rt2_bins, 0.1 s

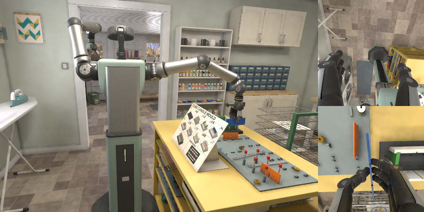R -144 -816 978, 0 0 -100, 100 4 0, 0, tips 0 -10 145, 23 7 146, 0 7 147, -23 7 146. L 509 228 1363, 0 0 -100, 0 -100 0, 126, tips 0 76 145, 23 -74 147, 0 -74 147, -23 -74 147. Base. Camera -1301 58 1432, 94 -23 -26, -23 -97 3

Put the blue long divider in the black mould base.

0 140 125 133 130 127 155 255 128 128 128 128 128 128 128 128 128 128 128 128 128 128 128 128 128 128 0 128 128 128 128 128 128 128 128 128 128 128 128 128 128 128
